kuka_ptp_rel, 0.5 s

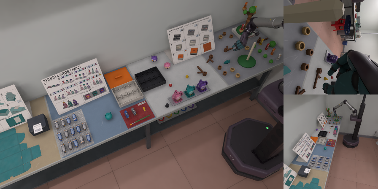R joints 22 58 12 68 -147 -89 -13, 587 12 170, 34 61 -72, -89 45 -3, 9, tips 15 30 124, 15 64 125, 6 44 74, -10 41 66, -21 39 59. Torso joints 680. Base. Camera -399 1223 1526, 54 -21 -81, -43 -90 -5

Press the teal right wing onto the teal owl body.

PTP_REL {A1 -3.19, A2 11.67, A3 -6.57, A4 -7.84, A5 2.66, A6 -0.51, A7 -6.93}
SET_torso({t1 1.4})
